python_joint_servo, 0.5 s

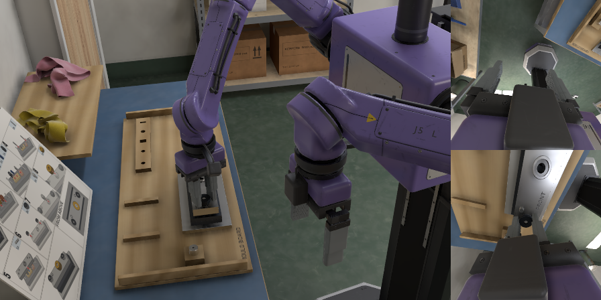R joints 140 -2 27 102 -10 -49 130, 473 -71 92, 0 1 -100, -98 -21 0, 27. L joints 154 66 46 120 -24 -116 84, 401 286 269, 0 0 -100, 0 -100 0, 94. Torso joints 731. Base. Camera 708 806 837, -26 -78 -57, -94 35 -5
right.servo_j([2.436, -0.039, 0.470, 1.784, -0.174, -0.856, 2.277])
right.gripper.move(0.027)
left.servo_j([2.689, 1.159, 0.807, 2.092, -0.422, -2.020, 1.460])
left.gripper.move(0.094)
torso.move(0.731)
base.move(0.000, 0.000, 0.000)

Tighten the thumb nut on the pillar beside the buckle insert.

right.servo_j([2.514, -0.214, 0.353, 1.786, 0.151, -0.812, 2.886])
right.gripper.move(0.000)
